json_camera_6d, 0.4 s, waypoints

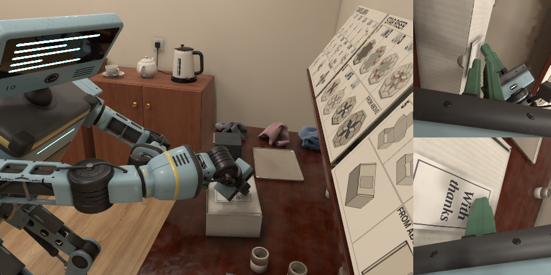R 115 163 1001, 38 46 80, 66 -74 11, 0. L -4 140 1006, 97 23 10, 25 -87 -42, 6. Base. Camera 669, 4 -90 -43
{"right": {"position": [0.115, 0.163, 1.001], "rotation": [-0.648, -0.488, 0.585, 0.659, -0.745, 0.109], "gripper": 0.000}, "left": {"position": [-0.004, 0.140, 1.006], "rotation": [0.009, -0.431, 0.902, 0.254, -0.872, -0.419], "gripper": 0.006}, "base": [0.000, 0.000, 0.000]}

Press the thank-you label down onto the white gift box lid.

{"right": {"position": [0.115, 0.168, 1.003], "rotation": [-0.646, -0.489, 0.586, 0.663, -0.740, 0.113], "gripper": 0.000}, "left": {"position": [-0.033, 0.123, 1.002], "rotation": [0.010, -0.429, 0.903, 0.242, -0.875, -0.419], "gripper": 0.008}, "base": [0.000, 0.000, 0.000]}
